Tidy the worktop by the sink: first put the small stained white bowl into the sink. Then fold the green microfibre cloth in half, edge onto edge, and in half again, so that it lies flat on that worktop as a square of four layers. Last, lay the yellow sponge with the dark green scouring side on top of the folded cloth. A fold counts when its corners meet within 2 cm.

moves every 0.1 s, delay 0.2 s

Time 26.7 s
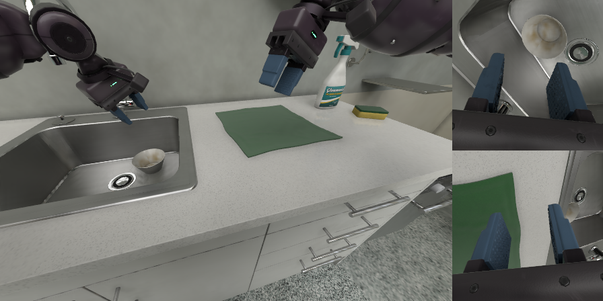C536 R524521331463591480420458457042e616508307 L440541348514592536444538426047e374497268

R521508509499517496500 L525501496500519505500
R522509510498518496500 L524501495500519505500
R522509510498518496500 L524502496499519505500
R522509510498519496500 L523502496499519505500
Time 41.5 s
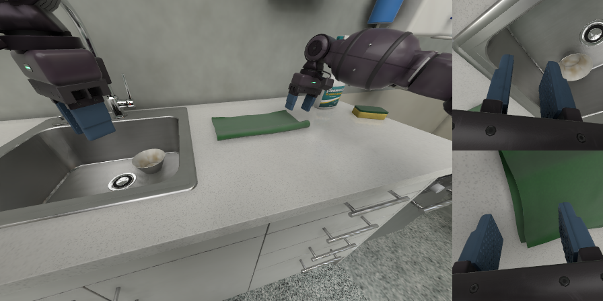C536 R565551385487599497403486480060e613519311 L445532307500600500414500552030e371490261

R501517500
R502523500
R501522500
R501519500
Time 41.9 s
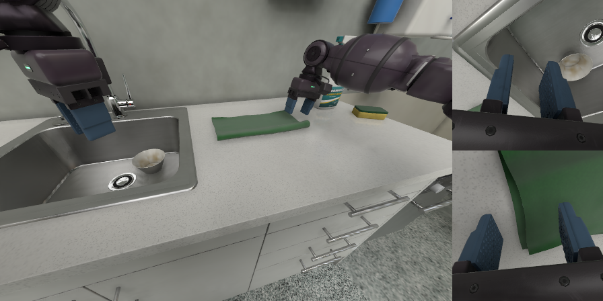C536 R566556385487599497403486480060e613520311 L445532307500600500414500552030e371490261

R500515500
R500510500
hold
R500507500499500501500
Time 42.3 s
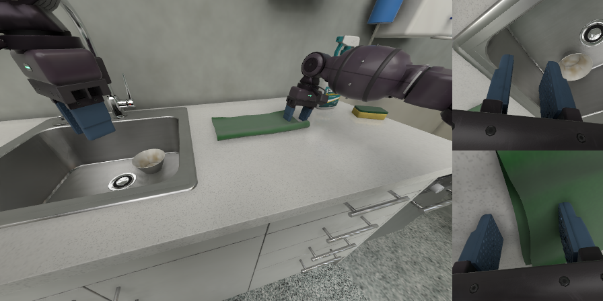C536 R566562385487599498403487480060e614522311 L445532307500600500414500552030e371490261

hold
R499507500499500501490
R497506499
R496506499499500502480
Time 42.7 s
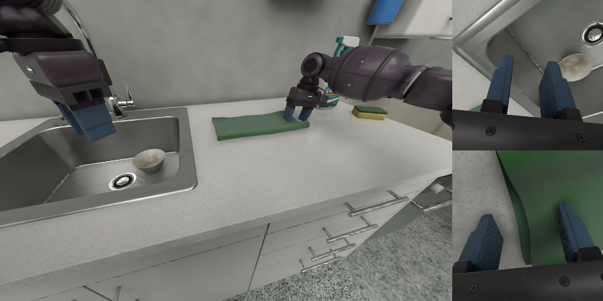C536 R566562385487599498403487480060e614523311 L445532307500600500414500552030e371491261

R494505498
R490504498499499502478
R489503498
R493502499500500501490
